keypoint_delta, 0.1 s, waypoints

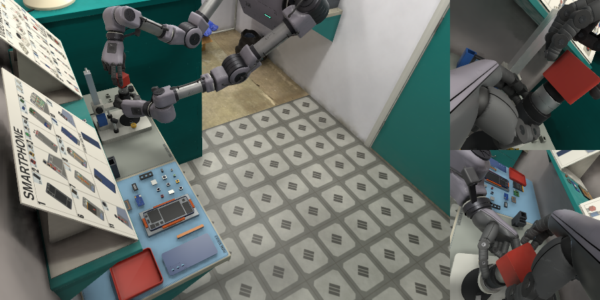R -380 758 1082, -4 100 0, 0 0 -100, 66, tips 15 7 124, 24 88 126, 5 87 126, -11 40 64, -27 38 58. L -378 850 1075, -47 23 85, 88 3 48, 37, tips 15 -22 124, 23 -74 125, 5 -74 125, -12 -43 56, -28 -40 51. Base. Camera 1857, 4 73 68, 100 -5 0

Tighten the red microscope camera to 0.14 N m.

R500499500458500501545502496t500495500i501508499m500505499r500500501l500500501 L500499500489502493513503506t504471491i501513497m500516495r500500500l500501500 B500500500
